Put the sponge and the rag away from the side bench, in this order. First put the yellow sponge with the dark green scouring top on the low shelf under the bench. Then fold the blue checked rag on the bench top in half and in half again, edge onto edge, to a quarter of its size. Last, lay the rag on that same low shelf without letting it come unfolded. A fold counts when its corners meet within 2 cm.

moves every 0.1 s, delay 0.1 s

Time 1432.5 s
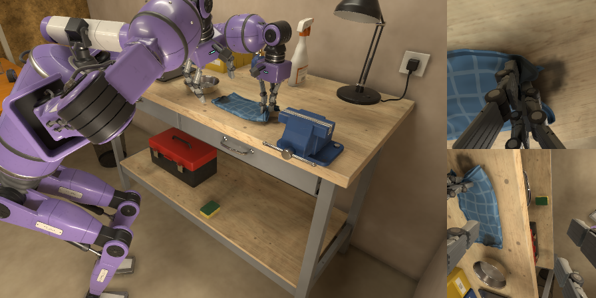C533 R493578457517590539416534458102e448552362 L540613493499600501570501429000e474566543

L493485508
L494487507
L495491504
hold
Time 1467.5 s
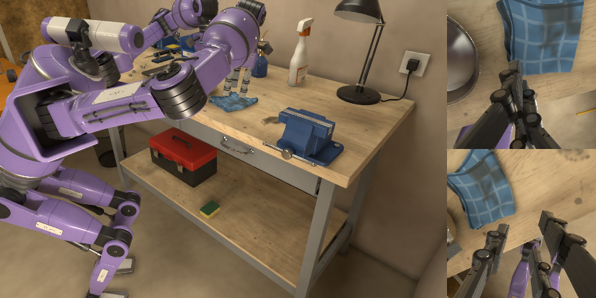C533 R508591485488594531496531405036e476560397 L490598523510599491574487434000e438564593

R487493482501517497500
R487493482501517497504
R487493482501517497500
R486493482501517497505
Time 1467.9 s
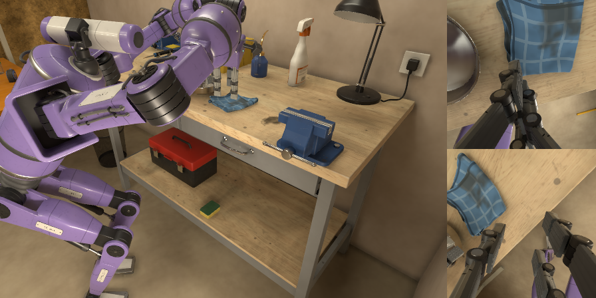C533 R502588477502594534471533410045e468556383 L490598523510599491574487434000e438564593

R486493482501517497500
R487494482501517497505
R487493482501517497500
R487493483501516497503
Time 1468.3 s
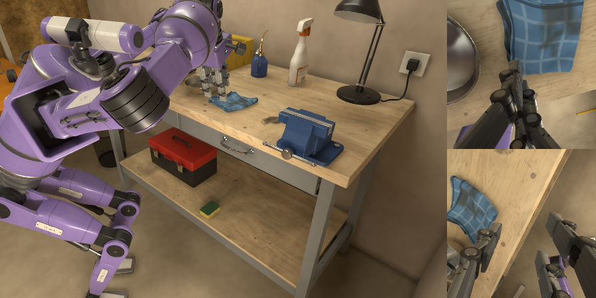C533 R496585469516593533451537421055e459554373 L490598523510599491574487434000e438564593

R490495486501514497500
R492496489500510498500
R496498494500505500500
hold
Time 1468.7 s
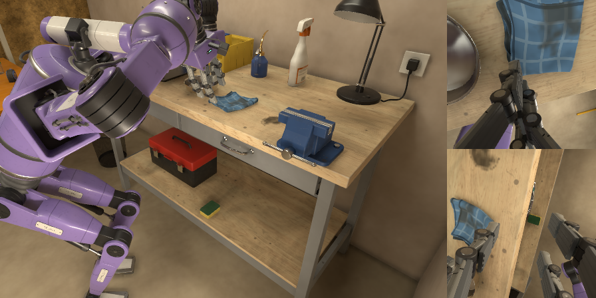C533 R492583463527591530437541434058e453552367 L490598523510599491574487434000e438564593

hold
hold
hold
hold
hold
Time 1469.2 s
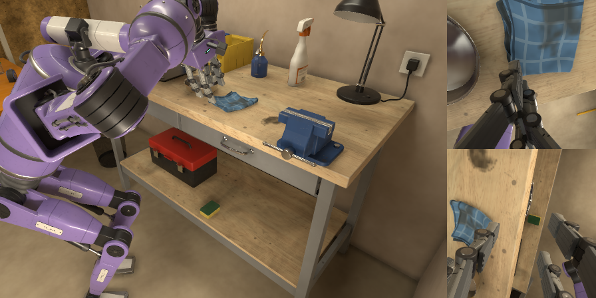C533 R491583462527592530436540435058e453552367 L490598523510599491574487434000e438564593

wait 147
L502500500500505500500
L504501499500509500500
L505501499501513500500
L506501499502516500500
